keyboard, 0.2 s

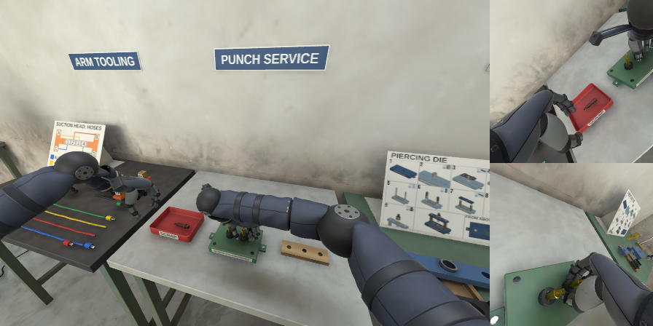R -5 500 435, 1 100 0, 88 0 47, 24, tips 15 27 124, 21 66 126, 4 66 125, -13 60 122, -28 62 109. L -310 384 433, 0 100 0, -43 0 -90, 40, tips 15 -19 124, 24 -74 125, 6 -75 126, -10 -40 66, -21 -39 60. Base. Camera 548, 0 46 89, 100 0 0

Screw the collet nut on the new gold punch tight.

R> a1 q24 z4 thumb 0 -1 0 L> x1
